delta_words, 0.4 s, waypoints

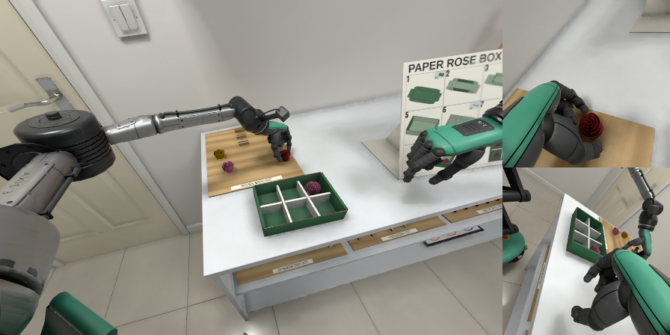R 340 317 271, -14 99 1, -99 -14 8, 25, tips 14 19 125, 15 75 125, 7 43 74, -10 40 66, -22 40 59. L 73 381 476, 23 96 -16, -57 0 -82, 31, tips 15 -15 124, 15 -79 126, 7 -43 74, -10 -41 66, -22 -39 59. Base. Head 23 29. Camera 1193, -7 67 74, 100 10 0

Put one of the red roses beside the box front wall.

R right 0 open 1t500500500i500500500m499500500r500500500l500500500 L right 0 close 10t500493500i500510500m500500500r500500500l500500499 B500500500
